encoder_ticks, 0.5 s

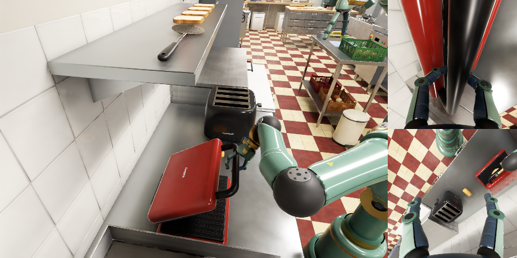R joints 138 6 -85 65 132 -115 -19, 301 33 1472, 0 0 -100, 0 100 0, 83, tips 0 -50 96, 0 49 97. L joints 51 80 -61 127 -132 96 -87, 323 355 1111, 24 47 -85, -61 -61 -51, 10, tips 0 11 97, 0 -10 97. Torso joints 555. Camera -22 748 1609, 67 -48 -57, -58 -82 1
3622,2118,1078,2792,3552,737,1834,83,0,-50,96,0,49,97,2623,2960,1354,3494,544,3138,1062,10,0,11,97,0,-10,97,555

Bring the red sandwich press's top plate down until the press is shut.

3621,2117,1078,2791,3552,738,1834,83,0,-49,96,0,49,97,2518,2928,1292,3481,525,3025,1131,6,0,7,95,0,-10,97,555
